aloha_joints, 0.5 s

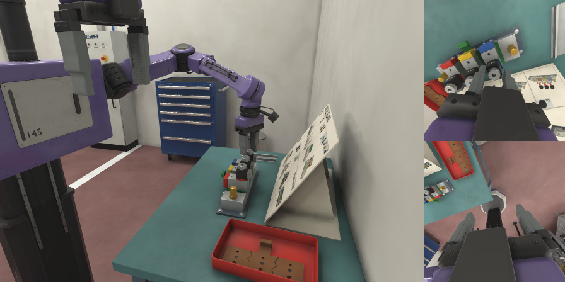R joints 145 23 60 83 99 117 -171, 478 -105 424, 0 0 -100, 0 -100 0, 94. L joints 130 67 37 97 -52 -86 -157, 495 419 126, 0 0 -100, 39 92 0, 41. Torso joints 797. Base. Camera 773 -366 468, -44 82 -35, 88 47 -2
[2.263, 1.174, 0.641, 1.693, -0.907, -1.510, -2.736, 0.43, 2.526, 0.408, 1.053, 1.440, 1.727, 2.046, -2.991, 1.00, 0.797, 0.000, 0.000, 0.000]

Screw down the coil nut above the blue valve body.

[2.319, 1.182, 0.642, 1.699, -0.865, -1.579, -2.708, 0.43, 2.526, 0.408, 1.053, 1.440, 1.727, 2.046, -2.991, 1.00, 0.798, 0.000, 0.000, 0.000]
